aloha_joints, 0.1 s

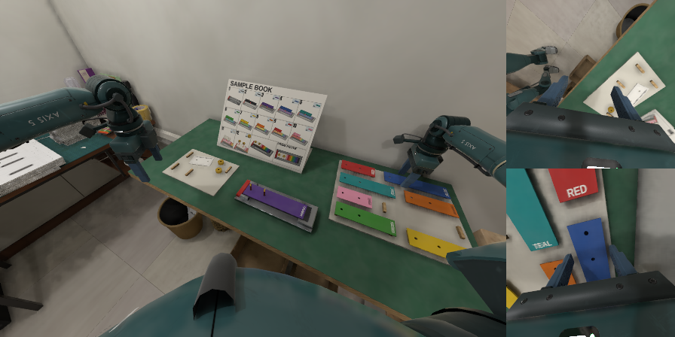R joints 64 66 -63 47 -99 85 -76, 451 -632 913, 0 0 -100, 82 -58 0, 66. L joints 94 43 -90 88 -87 92 -53, 515 224 1032, 0 0 -100, 99 -14 0, 80. Torso joints 432. Base. Camera 111 -13 1365, 72 -11 -68, -16 -99 0
[1.646, 0.746, -1.579, 1.540, -1.516, 1.610, -0.919, 0.73, 1.113, 1.154, -1.108, 0.813, -1.727, 1.478, -1.329, 0.60, 0.432, 0.000, 0.000, 0.000]

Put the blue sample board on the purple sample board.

[1.646, 0.746, -1.579, 1.540, -1.516, 1.610, -0.919, 0.73, 1.096, 1.150, -1.109, 0.804, -1.720, 1.460, -1.335, 0.60, 0.432, 0.000, 0.000, 0.000]
